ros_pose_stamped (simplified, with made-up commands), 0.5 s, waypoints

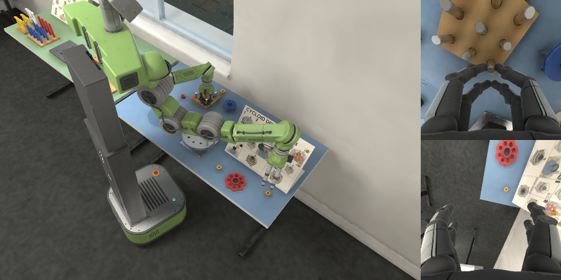R 371 -648 345, 0 0 -100, 87 49 0, 126, tips 18 -74 147, 18 74 147, -18 74 147, -18 -74 147. L 540 89 57, 0 0 -100, 70 -71 0, 12, tips 18 13 147, 18 -14 147, -18 -6 147, -18 8 147. Base. Camera -302 -1072 1462, 38 50 -78, 82 -57 4
right_pose: {position: {x: 0.3710, y: -0.6480, z: 0.3452}, orientation: {x: -0.505, y: -0.863, z: 0.000, w: 0.000}}
right_gripper: {position: 0.1261}
right_thumb: {thumb_x: 0.0184, thumb_y: -0.0738, thumb_z: 0.1467}
right_index: {index_x: 0.0184, index_y: 0.0737, index_z: 0.1467}
right_middle: {middle_x: -0.0184, middle_y: 0.0737, middle_z: 0.1467}
right_ring: {ring_x: -0.0184, ring_y: -0.0737, ring_z: 0.1467}
left_pose: {position: {x: 0.5395, y: 0.0892, z: 0.0571}, orientation: {x: 0.925, y: 0.380, z: 0.000, w: 0.002}}
left_gripper: {position: 0.0118}
left_thumb: {thumb_x: 0.0184, thumb_y: 0.0135, thumb_z: 0.1474}
left_index: {index_x: 0.0184, index_y: -0.0143, index_z: 0.1472}
left_middle: {middle_x: -0.0184, middle_y: -0.0063, middle_z: 0.1473}
left_ring: {ring_x: -0.0184, ring_y: 0.0082, ring_z: 0.1470}
base: {forward: 0.0000, left: 0.0000, turn_left: 0.000}

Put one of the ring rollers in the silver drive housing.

left_pose: {position: {x: 0.5395, y: 0.0893, z: 0.0575}, orientation: {x: 0.925, y: 0.380, z: -0.001, w: 0.002}}
left_gripper: {position: 0.0000}
left_thumb: {thumb_x: 0.0184, thumb_y: -0.0112, thumb_z: 0.1346}
left_index: {index_x: 0.0184, index_y: 0.0205, index_z: 0.1272}
left_middle: {middle_x: -0.0184, middle_y: 0.0244, middle_z: 0.1265}
left_ring: {ring_x: -0.0184, ring_y: -0.0233, ring_z: 0.1267}
base: {forward: -0.0001, left: -0.0002, turn_left: 0.000}
